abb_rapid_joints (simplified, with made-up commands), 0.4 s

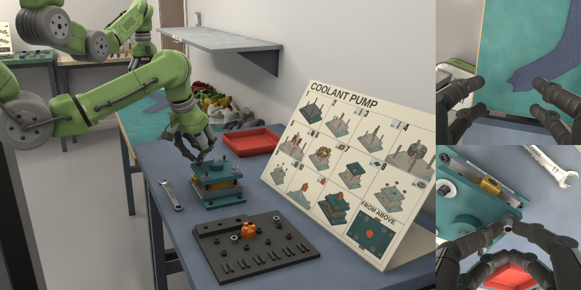R joints -20 -22 38 92 155 109 28, 444 -15 97, 25 28 -93, -76 65 0, 8, tips 19 -12 146, 18 12 146, -18 6 143, -18 -5 143. L joints 59 -11 65 59 120 148 -97, 295 561 170, 0 0 -100, 92 39 0, 55, tips 19 35 146, 18 -36 146, -18 -35 147, -18 35 146. Torso joints 846. Base. Camera 369 -899 481, 13 92 -38, 99 -14 -1
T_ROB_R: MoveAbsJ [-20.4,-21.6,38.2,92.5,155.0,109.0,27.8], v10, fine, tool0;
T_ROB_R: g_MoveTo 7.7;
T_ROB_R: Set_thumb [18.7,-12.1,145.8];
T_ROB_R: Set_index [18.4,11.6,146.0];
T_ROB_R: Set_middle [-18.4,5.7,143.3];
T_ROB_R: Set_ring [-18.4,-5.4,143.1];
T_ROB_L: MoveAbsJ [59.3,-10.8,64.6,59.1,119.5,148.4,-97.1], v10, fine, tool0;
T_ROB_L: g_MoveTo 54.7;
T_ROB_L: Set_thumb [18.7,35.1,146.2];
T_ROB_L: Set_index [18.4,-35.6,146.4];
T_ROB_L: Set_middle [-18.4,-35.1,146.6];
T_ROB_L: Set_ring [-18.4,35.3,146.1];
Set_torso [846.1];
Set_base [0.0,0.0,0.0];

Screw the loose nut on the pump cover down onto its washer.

T_ROB_R: MoveAbsJ [-32.6,-18.7,35.2,93.1,130.4,112.1,88.1], v150, fine, tool0;
T_ROB_R: g_MoveTo 0.0;
T_ROB_R: Set_thumb [18.7,-0.4,140.8];
T_ROB_R: Set_index [18.4,-5.8,138.1];
T_ROB_R: Set_middle [-18.4,-3.8,138.8];
T_ROB_R: Set_ring [-18.4,3.0,139.1];
T_ROB_L: MoveAbsJ [59.3,-10.8,64.5,59.1,119.5,148.3,-97.0], v10, fine, tool0;
T_ROB_L: Set_thumb [18.7,34.9,146.2];
T_ROB_L: Set_index [18.4,-36.2,146.3];
T_ROB_L: Set_middle [-18.4,-34.9,146.6];
T_ROB_L: Set_ring [-18.4,35.4,146.2];
Set_base [0.1,-0.1,0.0];
